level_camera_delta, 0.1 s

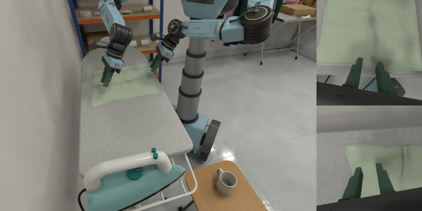R -223 432 650, -40 89 -22, -47 1 88, 27. L -18 435 784, -52 85 -8, -15 -1 99, 27. Camera 1379, 1 65 76, 100 -1 0

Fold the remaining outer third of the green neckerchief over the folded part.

R496496479497496506500 L519497455500505503500
